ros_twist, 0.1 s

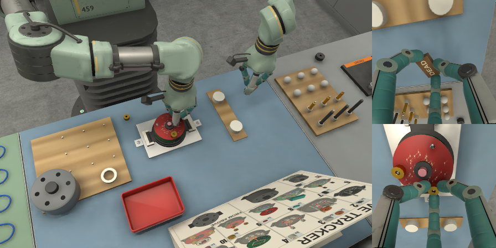R 473 102 61, 0 0 -100, -85 53 0, 13, tips 0 -15 146, 12 7 145, -13 8 146. L 454 357 80, 0 0 -100, -94 -35 -1, 27, tips 0 7 146, 27 -12 148, -26 -11 148. Base. Camera 845 -92 721, -44 27 -86, 40 91 8

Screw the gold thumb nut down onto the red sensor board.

right_twist: {linear: {x: 0.001, y: 0.009, z: 0.009}, angular: {x: 0.00, y: 0.00, z: -2.22}}
right_gripper: {position: 0.000}
right_thumb: {thumb_x: 0.000, thumb_y: 0.000, thumb_z: 0.000}
right_index: {index_x: 0.000, index_y: 0.000, index_z: 0.000}
right_middle: {middle_x: 0.000, middle_y: 0.000, middle_z: 0.000}
left_twist: {linear: {x: 0.000, y: 0.000, z: 0.000}, angular: {x: 0.00, y: 0.00, z: 0.00}}
left_gripper: {position: 0.011}
left_thumb: {thumb_x: 0.000, thumb_y: 0.000, thumb_z: 0.000}
left_index: {index_x: 0.000, index_y: 0.000, index_z: 0.000}
left_middle: {middle_x: 0.000, middle_y: 0.000, middle_z: 0.000}
cmd_vel: {linear: {x: 0.000, y: 0.000}, angular: {z: 0.00}}
